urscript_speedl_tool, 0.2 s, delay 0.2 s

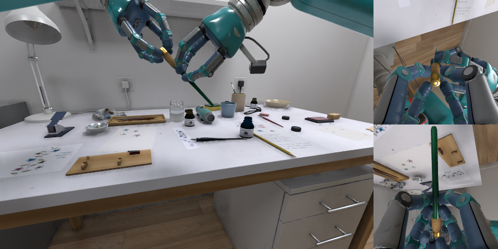R -3 -9 330, -71 68 20, -65 -52 -55, 12, tips 0 -12 121, 12 0 122, 0 13 122, -12 0 123. L -50 -53 341, 67 72 -18, 48 -24 85, 22, tips 0 18 123, 17 0 123, 0 -17 123, -18 0 124. Base. Head 6 17. Camera 941, 0 29 96, 100 0 0

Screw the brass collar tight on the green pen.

speedl(in_tool([0.000, 0.000, 0.000, 0.00, 0.00, 0.00]), a=5) # right
rq_move(254) # right
set_thumb([0.000, 0.000, 0.000]) # right
set_index([0.000, 0.000, 0.000]) # right
set_middle([0.000, 0.000, 0.000]) # right
set_ring([0.000, 0.000, 0.005]) # right
speedl(in_tool([0.001, -0.001, -0.002, 0.02, 0.02, -1.25]), a=5) # left
rq_move(226) # left
set_thumb([0.000, -0.018, 0.000]) # left
set_index([-0.022, 0.000, -0.001]) # left
set_middle([0.000, 0.018, 0.000]) # left
set_ring([0.025, 0.000, -0.001]) # left
set_base([0.000, 0.000, 0.00])
set_head([0.00, 0.00])
